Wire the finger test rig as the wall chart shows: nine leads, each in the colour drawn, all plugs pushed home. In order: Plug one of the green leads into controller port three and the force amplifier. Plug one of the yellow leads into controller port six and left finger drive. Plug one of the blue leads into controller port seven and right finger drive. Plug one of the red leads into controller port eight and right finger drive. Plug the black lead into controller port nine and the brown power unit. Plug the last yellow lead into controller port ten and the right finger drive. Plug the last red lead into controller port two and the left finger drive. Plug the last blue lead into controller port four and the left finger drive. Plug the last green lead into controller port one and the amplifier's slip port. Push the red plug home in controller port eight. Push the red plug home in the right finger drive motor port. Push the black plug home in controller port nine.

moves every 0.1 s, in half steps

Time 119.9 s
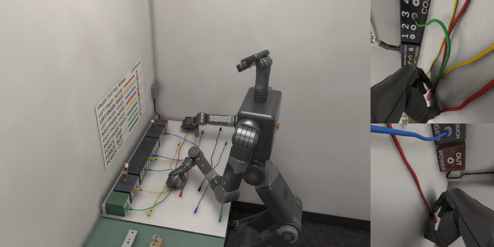C533 R507831752513576563403498523006t517532606i518562608m506544574r490540566l479539560e601789705 L485831599494576436600502494006t517468607i518437608m507456574r490460566l479461559e549801558

hold
Rt500502500i500495500 Li500499500
Rt500502498i500496498m500500499l500500499 Lt499500500
Rt501510494i502489493m500500497r500500498l500500498 Lt500496496i501508496m500500499r500500499l500500499
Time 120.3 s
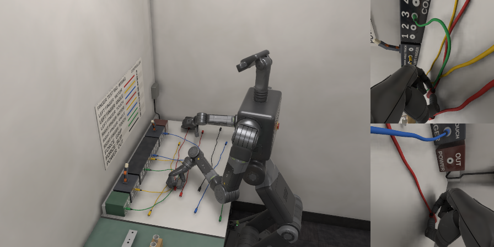C533 R507831752513576563403498523003t517534606i518559608m507544574r490540566l478539559e601789705 L485831599494576436600502494003t517465607i518437608m507456574r490460566l479461559e549801559

Rt503517489i504483488r500500497l501500497 Lt502488492i503516492m500500497r500500497l501500497
Rt503519489i504482488m500500497 Lt503482489i505521488
Rt503520488i504481488m500500497r500500497l501501497 Lm500500497r500500497l501499497
Rm500500497r500500497 Lm500500497r500500497l501499498
